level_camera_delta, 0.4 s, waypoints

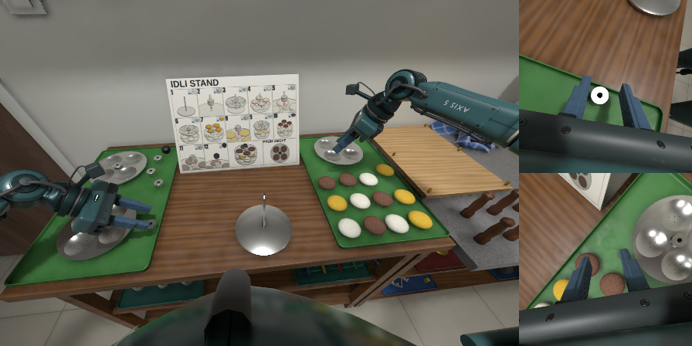R 241 351 493, -38 90 21, 49 1 87, 39. L -286 419 283, 68 70 20, 27 0 -96, 39. Base. Camera 480, 0 69 72, 100 0 0

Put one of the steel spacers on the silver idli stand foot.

R565560623516548517500 L500500500 B500500500
